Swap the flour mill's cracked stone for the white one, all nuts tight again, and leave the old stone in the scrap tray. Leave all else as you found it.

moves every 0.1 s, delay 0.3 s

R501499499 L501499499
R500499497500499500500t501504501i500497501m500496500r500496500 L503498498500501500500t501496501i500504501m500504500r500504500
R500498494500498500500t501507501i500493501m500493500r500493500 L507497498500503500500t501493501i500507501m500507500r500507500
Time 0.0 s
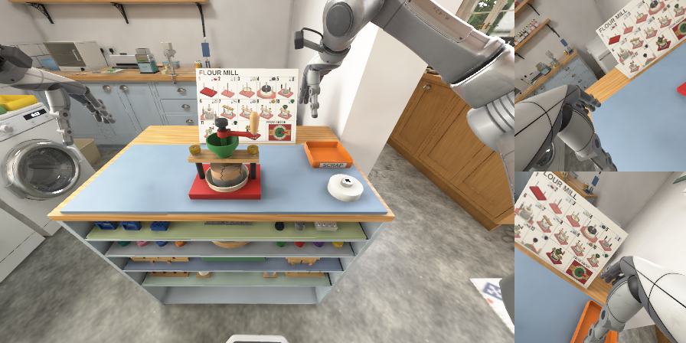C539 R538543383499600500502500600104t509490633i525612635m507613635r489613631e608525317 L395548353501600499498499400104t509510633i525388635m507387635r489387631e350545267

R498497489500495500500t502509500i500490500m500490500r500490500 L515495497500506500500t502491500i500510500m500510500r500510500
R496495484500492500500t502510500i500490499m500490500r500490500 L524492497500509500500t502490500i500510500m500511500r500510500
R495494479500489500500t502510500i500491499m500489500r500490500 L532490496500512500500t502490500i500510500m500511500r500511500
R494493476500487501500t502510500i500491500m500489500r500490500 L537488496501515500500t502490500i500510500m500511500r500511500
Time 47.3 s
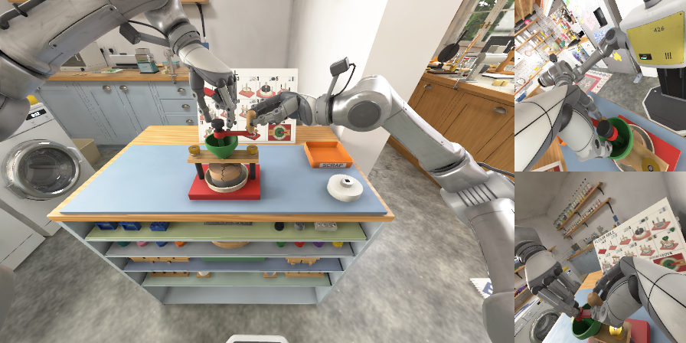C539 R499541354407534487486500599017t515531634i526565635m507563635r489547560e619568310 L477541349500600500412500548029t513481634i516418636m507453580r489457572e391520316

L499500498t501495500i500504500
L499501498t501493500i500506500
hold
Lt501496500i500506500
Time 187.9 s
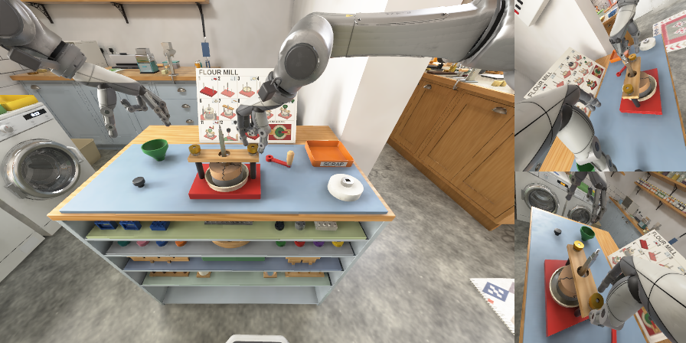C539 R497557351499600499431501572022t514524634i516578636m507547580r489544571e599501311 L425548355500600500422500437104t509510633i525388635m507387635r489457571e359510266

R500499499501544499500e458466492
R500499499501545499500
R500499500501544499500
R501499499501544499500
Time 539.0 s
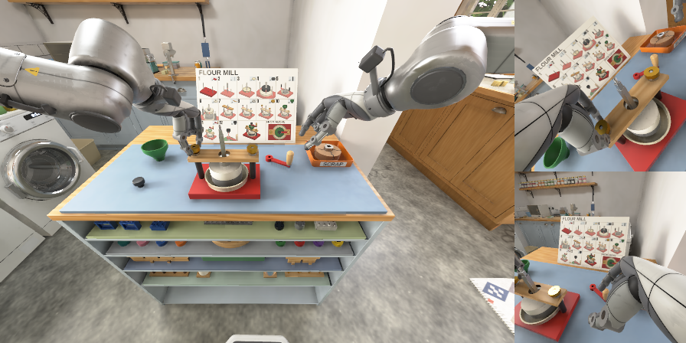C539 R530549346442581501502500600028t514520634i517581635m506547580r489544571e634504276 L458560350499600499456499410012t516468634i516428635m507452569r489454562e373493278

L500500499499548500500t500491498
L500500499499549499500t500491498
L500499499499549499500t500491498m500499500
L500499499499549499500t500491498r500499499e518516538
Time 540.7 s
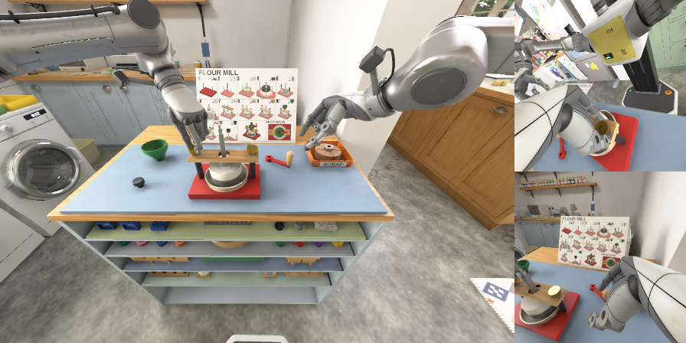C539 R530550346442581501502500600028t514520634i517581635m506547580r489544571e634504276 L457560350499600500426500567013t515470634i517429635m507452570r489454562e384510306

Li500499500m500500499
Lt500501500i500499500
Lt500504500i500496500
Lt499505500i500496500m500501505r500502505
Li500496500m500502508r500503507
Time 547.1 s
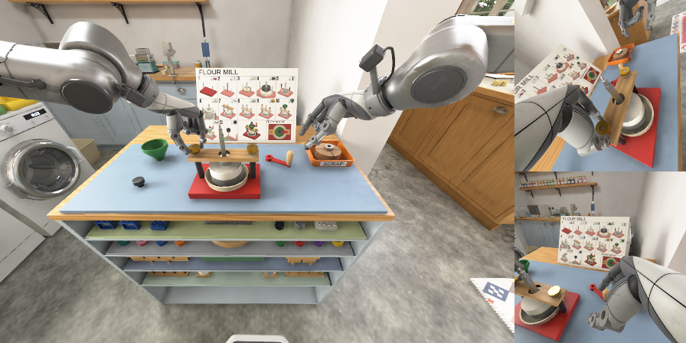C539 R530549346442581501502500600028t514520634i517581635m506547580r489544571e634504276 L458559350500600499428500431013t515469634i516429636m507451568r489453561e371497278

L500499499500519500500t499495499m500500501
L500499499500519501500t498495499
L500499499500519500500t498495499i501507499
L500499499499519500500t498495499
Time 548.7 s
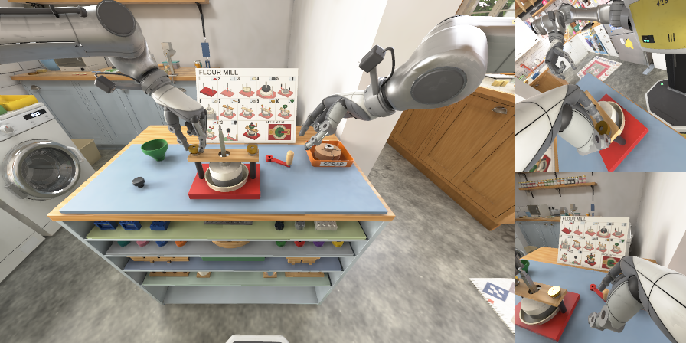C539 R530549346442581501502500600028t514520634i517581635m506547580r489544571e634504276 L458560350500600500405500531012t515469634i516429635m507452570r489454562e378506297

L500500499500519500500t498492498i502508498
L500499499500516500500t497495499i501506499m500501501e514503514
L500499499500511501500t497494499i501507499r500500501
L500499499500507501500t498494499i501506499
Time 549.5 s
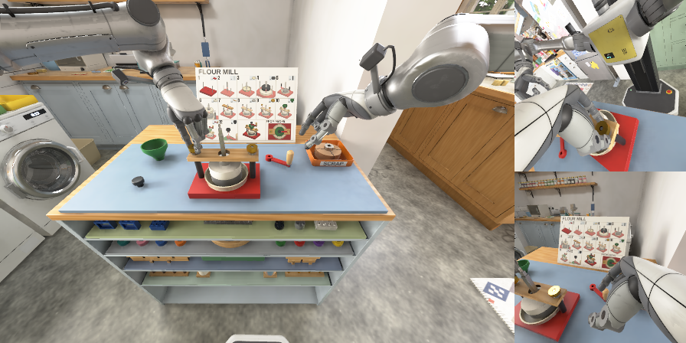C539 R530549346442581501502500600028t514520634i517581635m506547580r489544571e634504276 L457559350499600500426499567013t515469634i517430636m507452569r489454562e384508305

Lt498497499i500503499
Lt500499500i500501500
Lt500501500i500499500
Lm500500499
Lt500501500i500499500
Lt500501500i500499500
Lt499504500i500495500
Lt499505500i500495500m500501505r500501504
Lm500501507r500502506
Lm500501508r500502507
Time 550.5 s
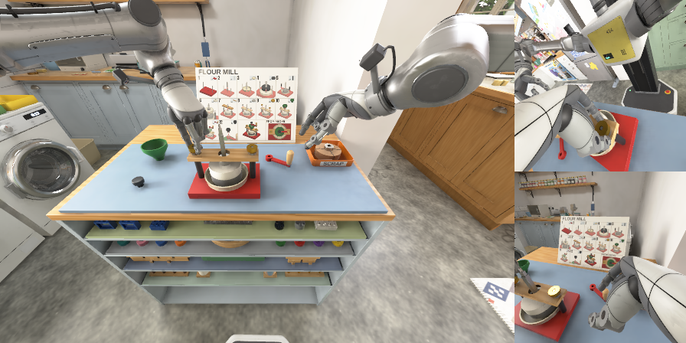C539 R530549346442581501502500600028t514520634i517581635m506547580r489544571e634504276 L457559350499600500426499567017t515472634i517426636m507452569r489454562e385508305

Lm500500506r500501505
hold
L500499499500497500500r500500502
L500499499500491500500
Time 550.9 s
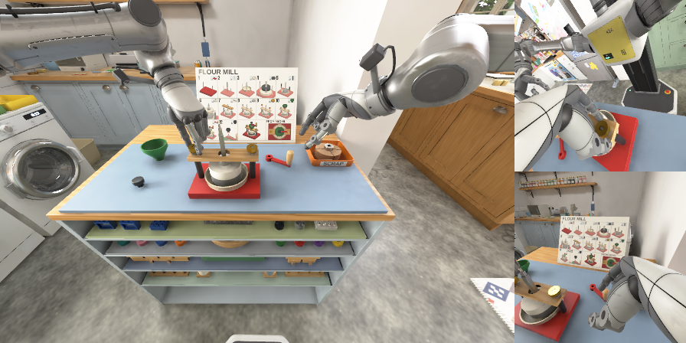C539 R530549346442581501502500600028t514520634i517581635m506547580r489544571e634504276 L457559350499600500426499567022t514476634i517422636m507454578r489456569e385508305

L499499499500480500500m499500501
L499499498500466500500e481492477
L499499498500456500500
L500499498501452499500e477486464
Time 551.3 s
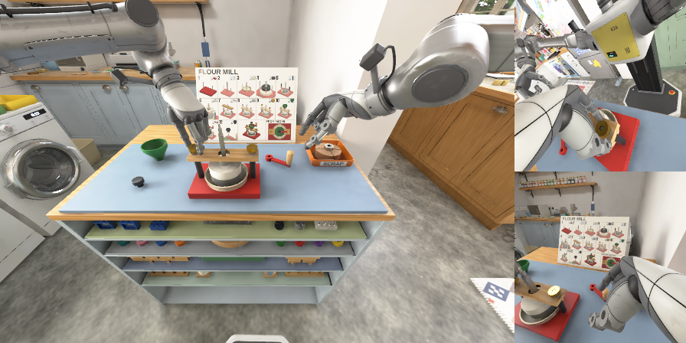C539 R530549346442581501502500600028t514520634i517581635m506547580r489544571e634504276 L457559350499600500417499556022t514476634i517422636m507453580r489456571e382508303

L500499498501451499500
L499499498501451500500i499500500
L499499498501452500500e492482468
L500499499502453499500
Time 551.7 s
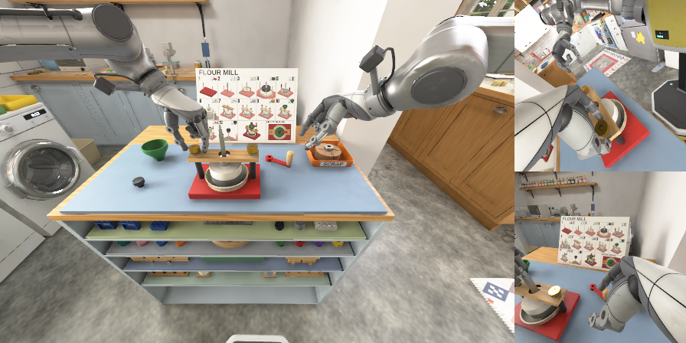C539 R530550346442581501502500600028t514520634i517581635m506547580r489544571e634504276 L458560350498600499400498494022t514476634i517422636m506453580r489456571e373503289

L501498498502454499500
L501498498502454499500
L501499498501453500500e511485499
L501499499501452500500
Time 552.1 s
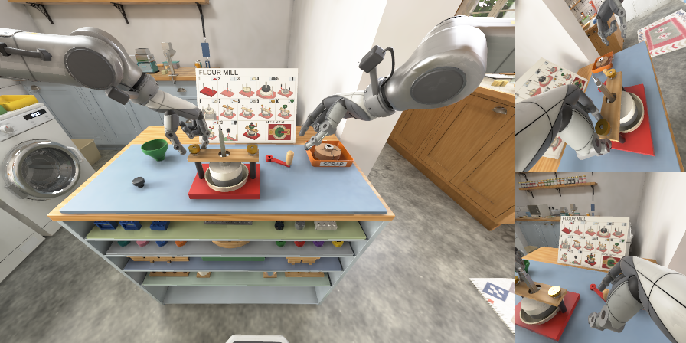C539 R530549346442581501502500600028t514520634i517581635m506547580r489544571e634504277 L457560350499600498425498433022t514476634i516422636m506453580r489456571e371496278

L501499500501452500500
L501499499501452501500e534475518
L500499499501455501500
L500498499501466501500
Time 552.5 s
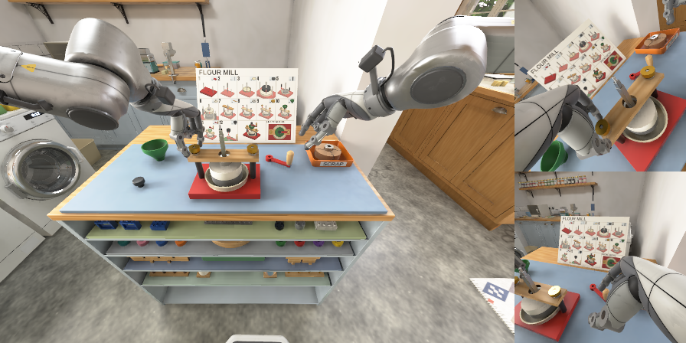C539 R530549346442581501502500600028t514520634i517581635m506547580r489544571e634504277 L458560350501600498483498401022t514476634i516422636m506453580r489456571e377489280

L500499499501479501500
L499499499500490502500
hold
hold
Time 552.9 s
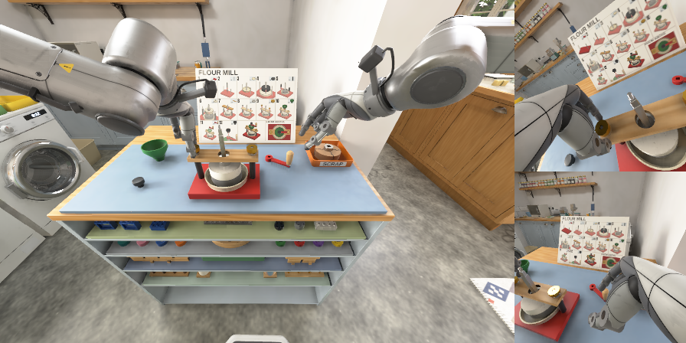C539 R530549346442581501502500600028t514520634i517581635m506547580r489544571e634504276 L457560350502600500531499405022t514476634i516422636m506453580r489456571e388481285

Li500502500
Lt501496500i500506500
Li500507499
Lt501496500i500507499
Lt501496500i500502499
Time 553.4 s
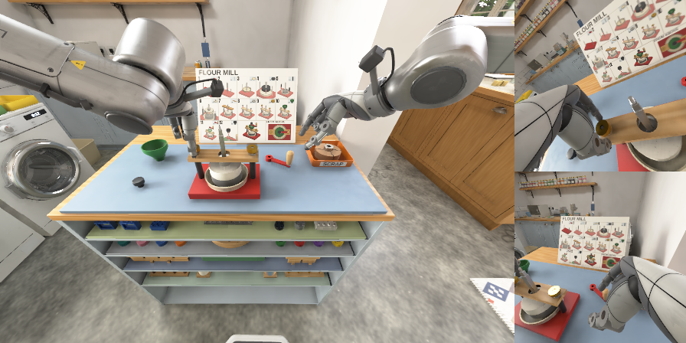C539 R530549346442581501502500600028t514520634i517581635m506547580r489544571e634504276 L457559350500600499534499406021t514475634i516424636m506454580r489456571e390481285

Li500501500
Lt501496500
Lt500498499i500504499
Lt500494499i501509498m500500497r500500497
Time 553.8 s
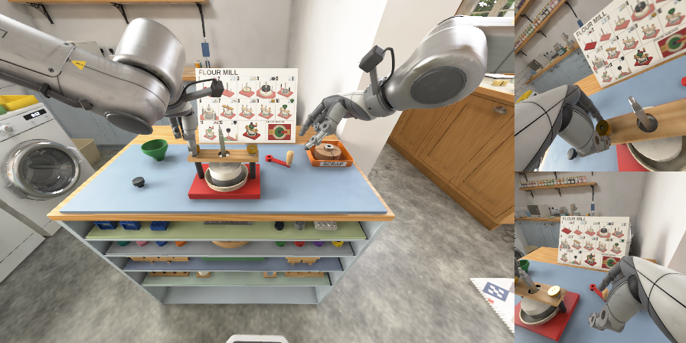C539 R530549346442581501502500600028t514520634i517581635m506547580r489544571e634504276 L457560350500600499534499406014t515470634i516426636m506454580r489456571e390481285

Lt500495499
Lt500494498i501509498m501500496r500500497
Lt500493498m501500497r500500497
Lt500493498m500500497r500500497
Lt500493498i501509498m500500497r500500497
Lt500492498m500500497r500499497
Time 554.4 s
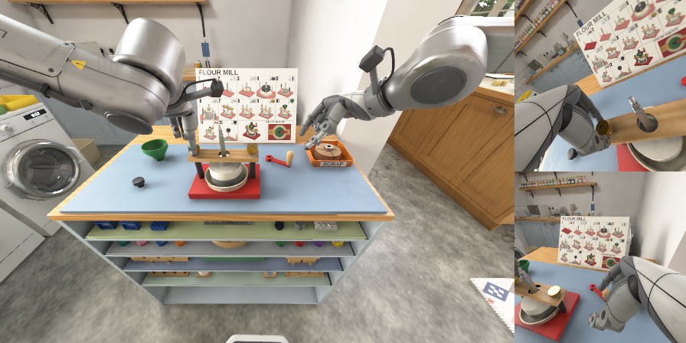C539 R530549346442581501502500600028t514520634i517581635m506547580r489544571e634504276 L457560350500600499534499406013t515470634i516428635m507453576r489456568e390481285

Lt500492499i501510498m500500497r500499497
L500499499501502499500t500492499m500500497r500499497
L500499499500504499500t500492498m500500497r500499497
L500499499500509500500t500491497m500499498e493504497
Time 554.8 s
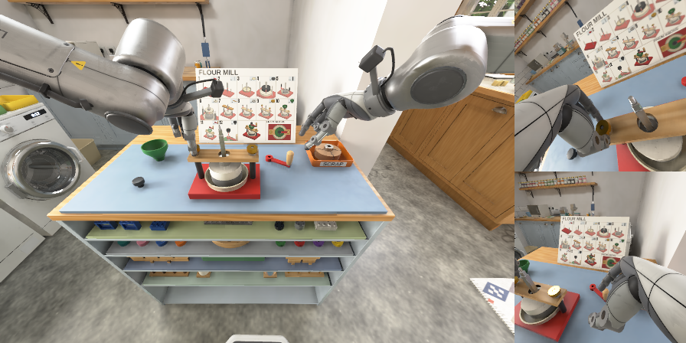C539 R530549346442581501502500600028t514520634i517581635m506547580r489544571e634504276 L457560350500600499534499406013t515469634i516428635m507453572r489455563e390481285

L500499499500515500500t500491497i502511497m500499498r500499499
L500499498500518500500t500491498m500499499r500499499
L499499498500519500500t500494499i502507498m500499499
L499499499500519500500t499496499i501507498m500499500r500500501
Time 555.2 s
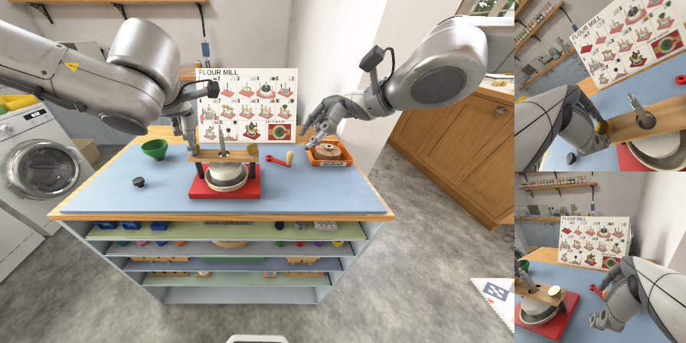C539 R530549346442581501502500600028t514520634i517581635m506547580r489544571e634504276 L457559351500600499522499402013t515469634i516428635m507452569r489454561e387482284

L500499499500518499500t500494499i501508498e485510493
L500499499500518499500t500494499i501509498
L500499499500519499500t500495499i501507499
L499500499500519500500t499496499i501506499m500500501
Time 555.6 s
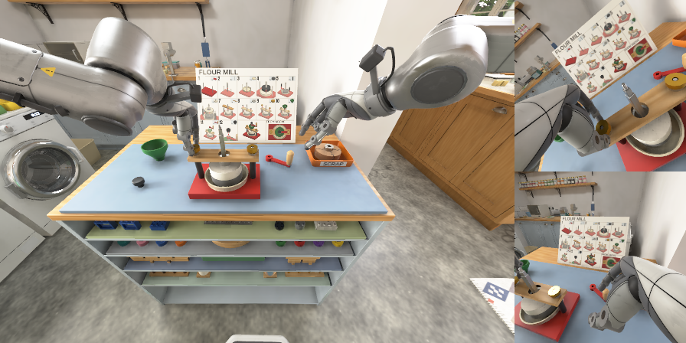C539 R530549346442581501502500600028t514520634i517581635m506547580r489544571e634504276 L458559350500600499495499400013t515469634i516428635m507451568r489454561e380487281

L499500499500519500500t499496499
L500499499500518499500t499494498i501507498r500500501
L500499499500518499500t499494498r499500500e494505496
L500499499500519499500t499496499i501506499r500500501
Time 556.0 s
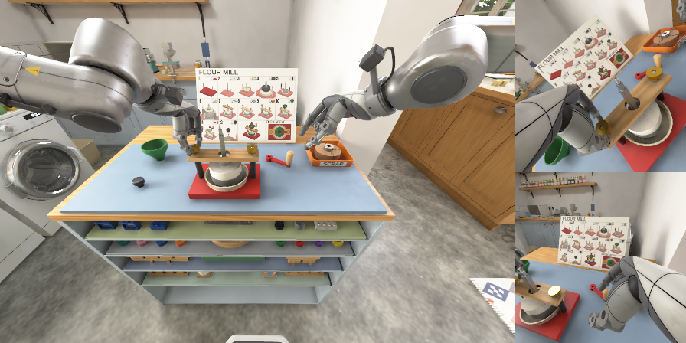C539 R530549346442581501502500600028t514520634i517581635m506547580r489544571e634504276 L458559351500600499468499405013t515469634i516429635m507451569r489454561e375491279

L500499498500519500500t499495499
L499499498500519500500t499496499m500501501
L499499499500518500500t499496499
L499499499500518500500t499496499i501507498
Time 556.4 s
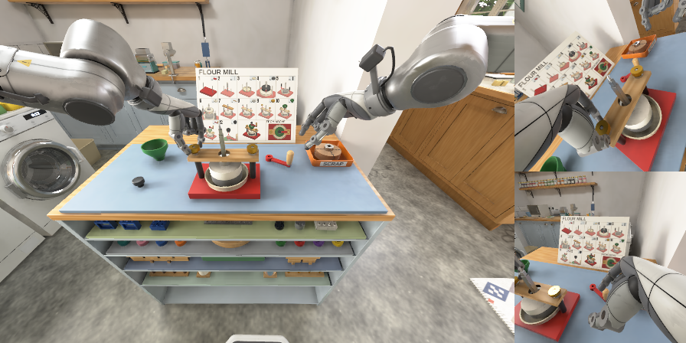C539 R530549346442581501502500600028t514520634i517581635m506547580r489544571e634504276 L458559351500600499444499417013t515469634i516429635m507451569r489454562e372493277

L500500498500519500500t499496499e500502505
L500499498500519500500t499496499
L500499499500519500500t499496499r500500499
L500499499500519500500t499496500i501506499
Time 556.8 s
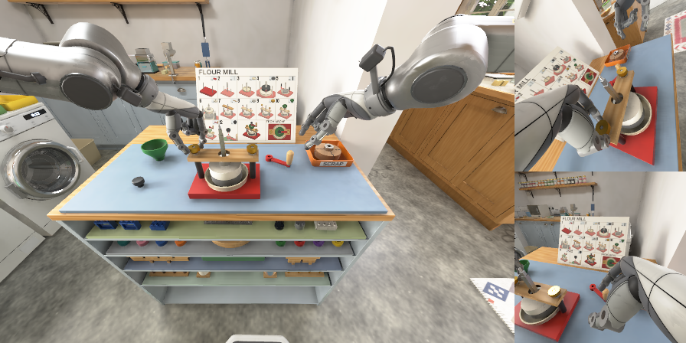C539 R530549346442581501502500600028t514520634i517581635m506547580r489544571e634504276 L458560350500600499424499435012t515469634i516429635m507452570r489454562e371495277

L500499499500519500500t499496500
L499499498499519500500t499496499r500500501
L499500499499518500500t499495499i501508499
L500500499500519500500t499495499i501508498e505506514
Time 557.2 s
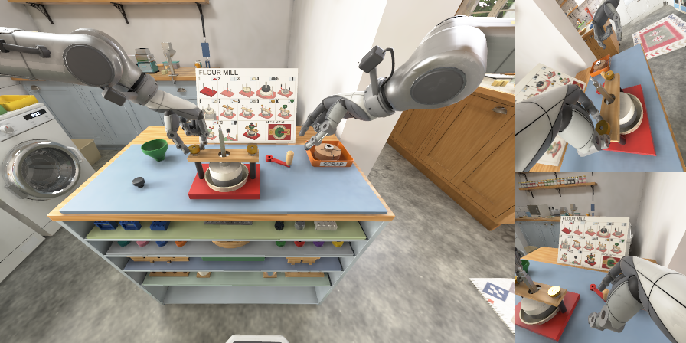C539 R530550346442581501502500600028t514520634i517581635m506547580r489544571e634504276 L458560350500600500410500457013t515469634i516429635m507452570r489454562e371498281

L500500498500519500500t499495499i501509498
L499499498500519500500t499493498i501510497r500500499
L499499499500518500500t499494498i501507498m500499500
L500499499500519500500t499495499
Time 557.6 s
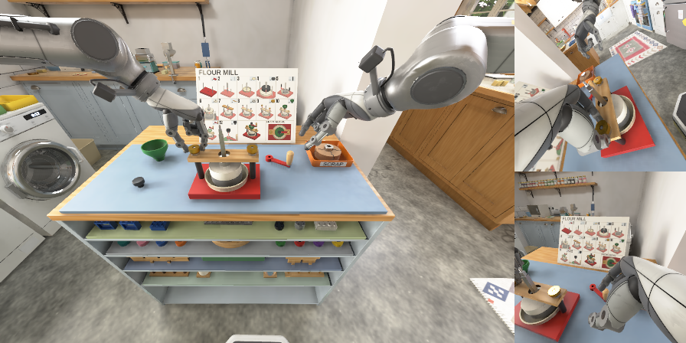C539 R530549346442581501502500600028t514520634i517581635m506547580r489544571e634504276 L458560350500600500401500483012t515469634i516429635m507452570r489454563e372500286

L500499499499519500500t499495499e510504517
L500499499499519500500t499495499r500500501
L500499499500518500500t499495499
L500500499500518500500t499495499
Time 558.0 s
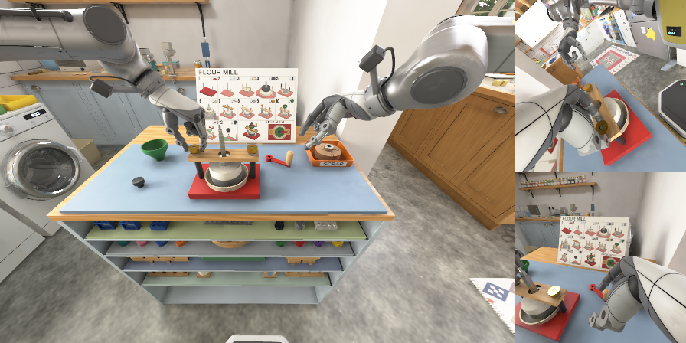C539 R530549346442581501502500600028t514520634i517581635m506547580r489544571e634504276 L458560350500600500401500510013t515469634i516429635m507452570r489454562e375503291

L500500499500519501500t498495499
L500499499500519501500t498495499
L500499499500519500500t498494499e513503516
L500499499499518500500t498494499
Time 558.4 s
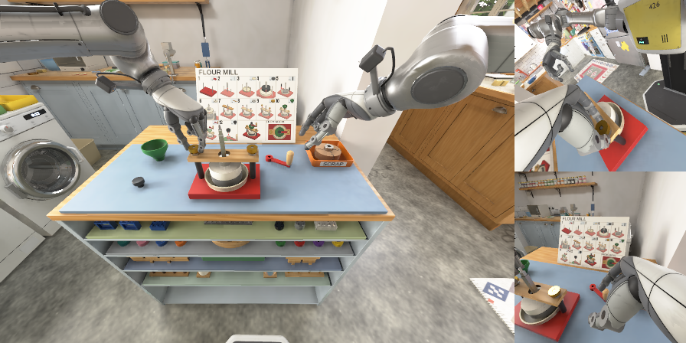C539 R530549346442581501502500600028t514520634i517581635m506547580r489544571e634504276 L458560350500600500407500536013t515469634i516429635m507452570r489454563e378505298

L500499499500518501500t498494499
L500500499500515501500t498494498
L500500499500511500500t498494498
Lt498494498
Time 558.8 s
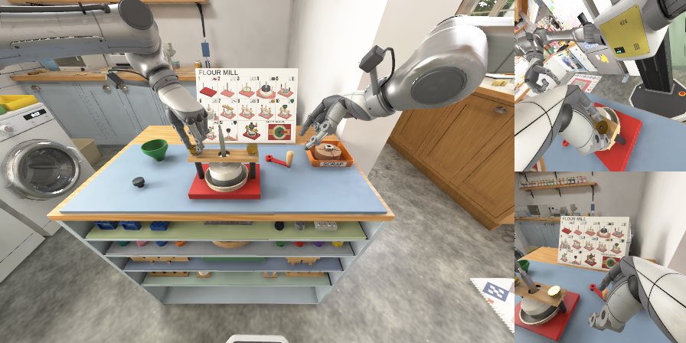C539 R530549346442581501502500600028t514520634i517581635m506547580r489544571e634504276 L458560350499600500419500559013t515469634i516429635m507452570r489454563e383507303

L499500498500502500500t498494499
Lt498494499i501508499
Lt498493498i501509498r500500499
L500499499t499490497i502511497m500500499
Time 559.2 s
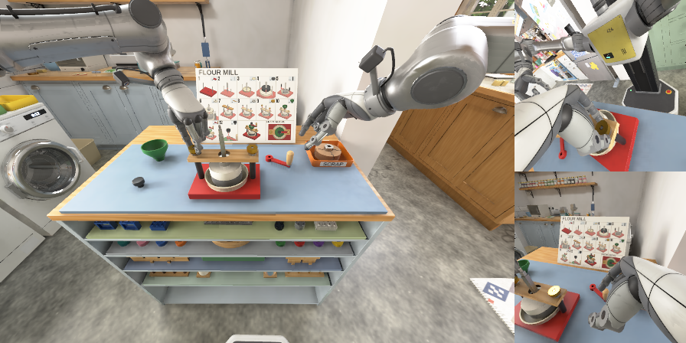C539 R530549346442581501502500600028t514520634i517581635m506547580r489544571e634504276 L457560350500600500426500567013t515469634i516429635m507452570r489454563e384508305

Lt499487496i503513496r500500498
L499500499500501500500t499486496i503515496m500500499
L499500499500504500500t499485496m500500499
L499499499500506500500t499485496
L499499498500507500500t499485496i502516495
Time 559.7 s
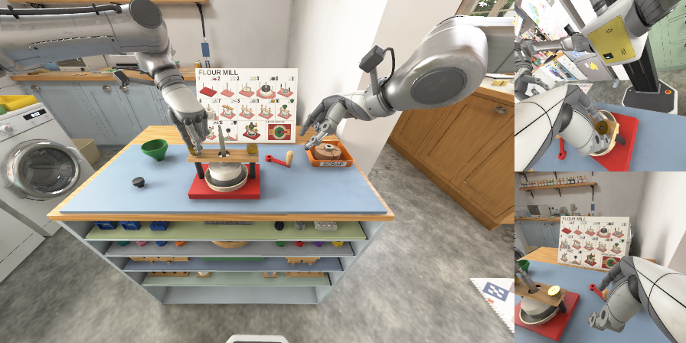C539 R530549346442581501502500600028t514520634i517581635m506547580r489544571e634504276 L457560350499600500426500567012t515469634i517430635m507452569r489454561e385508305

L499499498500507500500t499485496
L499499499500507500500t499485496e508499506
L500500499500506501500t499485496
L500500498500506501500t499486496
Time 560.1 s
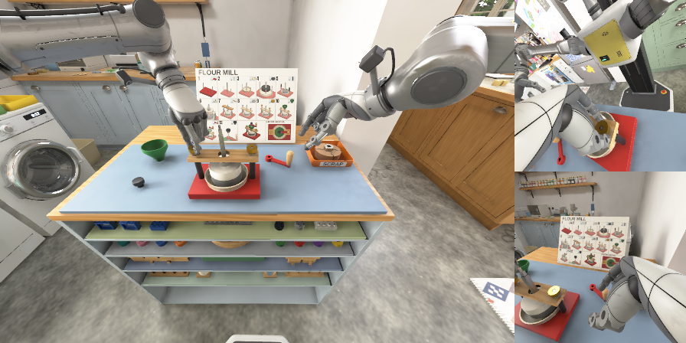C539 R530550346442581501502500600028t514520634i517581635m506547580r489544571e634504276 L457560350500600500432500573012t515469634i517430635m507452568r489454561e386509307

L499499498500507500500t499485496
L499499499500507500500t499485496
L499499499500507500500t499485496
L500499498500507500500t499485496
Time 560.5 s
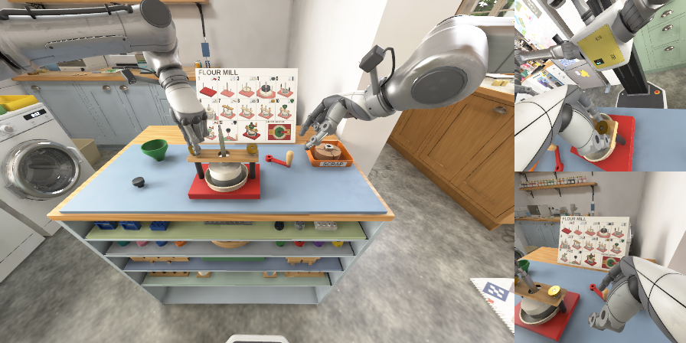C539 R530549346442581501502500600028t514520634i517581635m506547580r489544571e634504276 L457560350499600500438500579012t515469634i517430635m507452568r489454561e388508309

L500499498500507500500t499485496
L500499499500507500500t499484496
L499499499500507500500t499484496i502515496
L499499499501507500500t499485496
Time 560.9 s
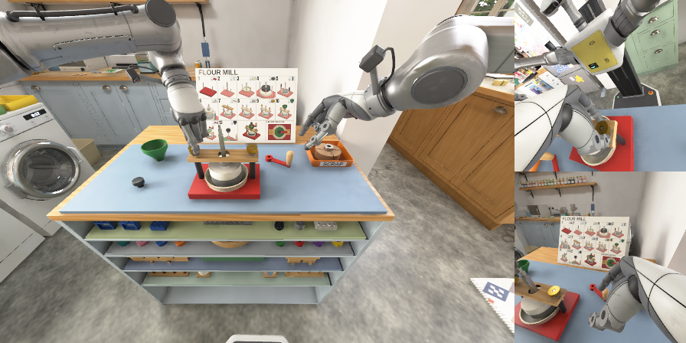C539 R530549346442581501502500600028t514520634i517581635m506547580r489544571e634504276 L457560350499600500447500585012t515469634i517430635m507452568r489454561e390509310

L499499498501507500500t499485495
L500499498500506500500t499485495i503516495
Lt499485495
L499499498500502500500t499484495
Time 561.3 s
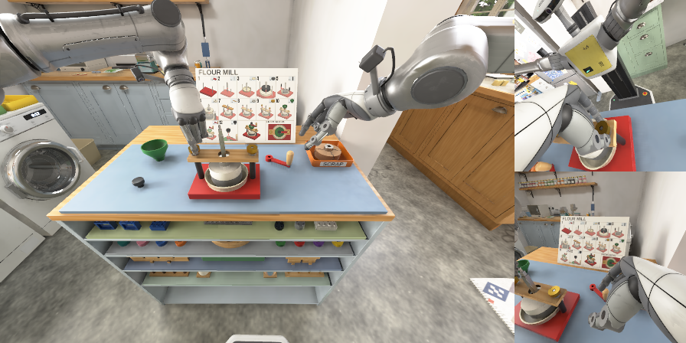C539 R530549346442581501502500600028t514520634i517581635m506547580r489544571e634504276 L457560350499600500455499589012t515469634i516430635m507452568r489454561e391510312

L499499498t499484496
Lt499484496
Lt499485496i502514496
Lt499484495
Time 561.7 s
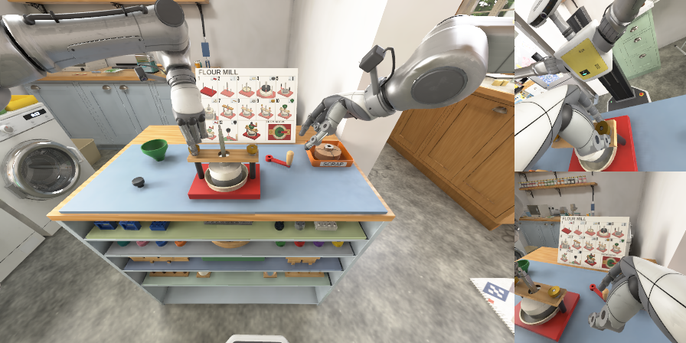C539 R530549346442581501502500600028t514520634i517581635m506547580r489544571e634504276 L457560350500600500459500591012t515469634i517431635m507452568r489454561e392510312

Lt499484495
L499499499500502500500t499484495
L499499499500504500500t499484496
L499499498500505500500t499484496e506499503
L499499498500506500500t499485496i503515495
L500499498500507501500t499484495
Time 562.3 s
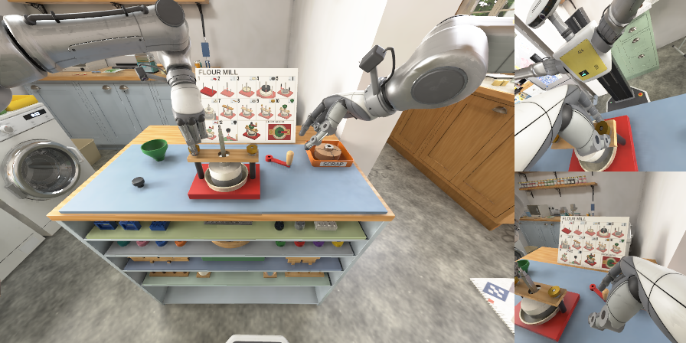C539 R530549346442581501502500600028t514520634i517581635m506547580r489544571e634504276 L457560350500600500462500592012t515469634i516430635m507452568r489454561e393510313

L500499499500507500500t499484495
L499499499500506500500t499485496
L499499498500506500500t499484496
L499499498501507500500t499485496
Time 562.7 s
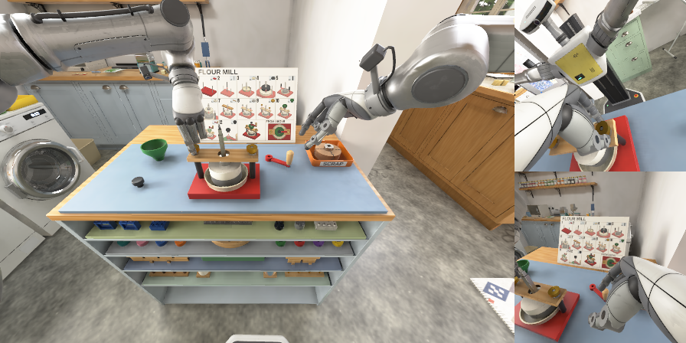C539 R530549346442581501502500600028t514520634i517581635m506547580r489544571e634504276 L457559350499600500470500595012t515469634i517431635m507452568r489454561e395510314

L499499499500507500500t499484496
L500499499500507500500t499484496
L500499499500507500500t499484496
L499499498500507500500t499485495
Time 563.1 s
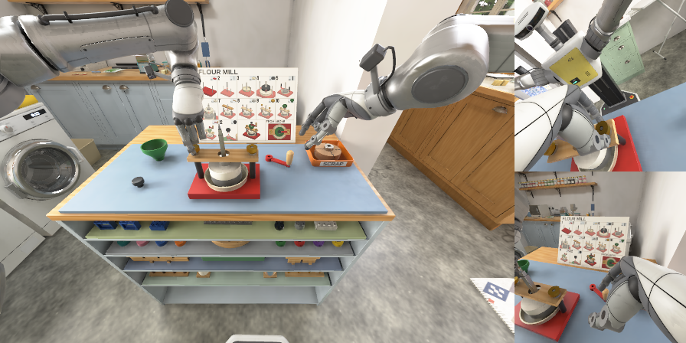C539 R530549346442581501502500600028t514520634i517581635m506547580r489544571e634504276 L457559350500600500478500598012t515469634i517430635m507452568r489454561e396510315

L499499499500505500500t499485495
L499499499500504500500t499485496
Lt499485496
L499499498500502500500t499485496
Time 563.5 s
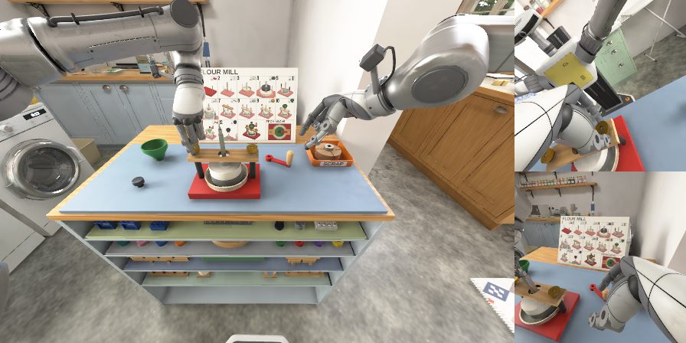C539 R530549346442581501502500600028t514520634i517581635m506547580r489544571e634504276 L457559350500600500487500599012t515469634i517430635m507452568r489454561e397511316

L500499499500503500500t499485496
Lt499485496
L499499499501502500500t499485496
Lt499485496
